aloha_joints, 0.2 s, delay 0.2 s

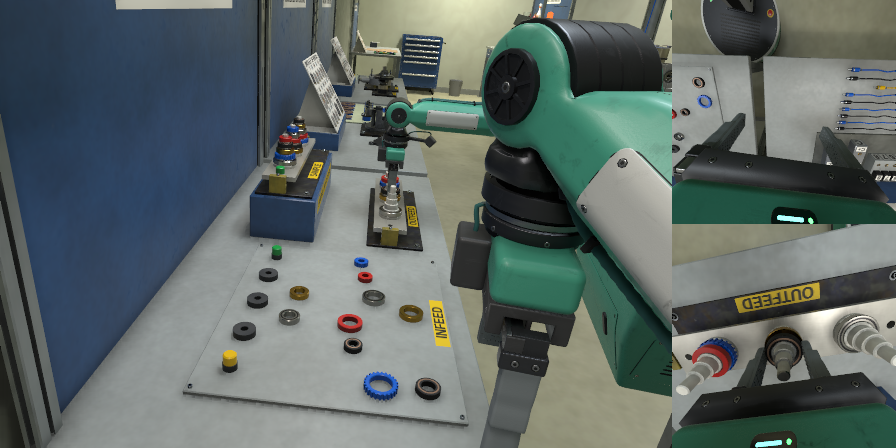R joints 70 82 -70 89 87 -90 -3, 514 -624 78, 0 0 -100, -16 99 0, 51. L joints 121 86 -82 133 -60 115 -125, 319 387 293, 0 -1 -100, 0 100 -1, 110. Torso joints 604. Camera 379 703 537, 19 -90 -40, -97 -24 7
[2.108, 1.495, -1.430, 2.323, -1.040, 2.010, -2.187, 1.00, 1.227, 1.430, -1.226, 1.546, 1.523, -1.577, -0.047, 0.47, 0.604]

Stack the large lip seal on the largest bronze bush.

[2.107, 1.495, -1.430, 2.322, -1.040, 2.010, -2.187, 1.00, 1.221, 1.430, -1.226, 1.546, 1.522, -1.570, -0.048, 0.38, 0.604]
